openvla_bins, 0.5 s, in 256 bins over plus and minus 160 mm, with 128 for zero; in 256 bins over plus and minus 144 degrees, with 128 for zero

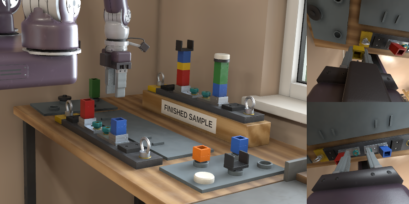R -114 -32 1515, -5 97 22, 55 21 -81, 48. L -291 -91 1697, -4 97 23, 51 22 -83, 32. Base. Camera 448, 4 -97 -22

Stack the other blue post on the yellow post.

219 141 83 128 128 128 130 182 149 45 128 126 128 1 128 128 128
